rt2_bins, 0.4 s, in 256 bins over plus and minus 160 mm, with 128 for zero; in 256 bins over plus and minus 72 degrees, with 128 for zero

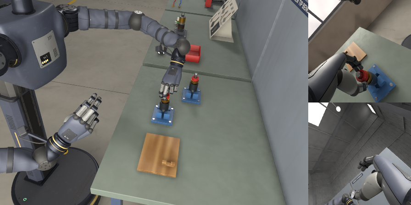R 428 -203 305, 10 95 30, 68 -28 68, 62, tips 15 8 124, 23 85 125, 6 85 125, -10 40 66, -22 39 59. L 586 169 132, 0 1 -100, 7 100 1, 36, tips 16 -21 124, 24 -72 125, 6 -73 125, -10 -42 58, -22 -41 52. Base. Camera 774 -728 797, -20 76 -62, 94 32 8

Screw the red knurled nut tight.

0 128 128 128 128 128 128 90 128 128 128 128 128 128 128 128 128 128 128 128 128 128 128 128 127 129 128 128 194 156 127 128 128 128 127 128 128 128 128 128 130 131 128 128 131 128 128 128
